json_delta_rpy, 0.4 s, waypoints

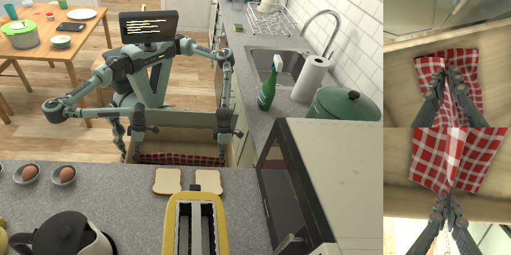R 402 -345 773, 3 -18 -98, 70 -69 15, 2. L 695 -61 773, 22 -12 -97, 68 -69 24, 9. Camera 1059 -709 1686, -47 53 -70, 70 71 6

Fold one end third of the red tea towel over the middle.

{"right": {"position": {"x": 36.5, "y": -41.1, "z": -56.6}, "rotation": {"roll": -2.4, "pitch": 1.3, "yaw": -0.4}, "grip": 0.00}, "left": {"position": {"x": 36.1, "y": -38.2, "z": -57.8}, "rotation": {"roll": -2.3, "pitch": -5.8, "yaw": 0.1}, "grip": 0.04}}
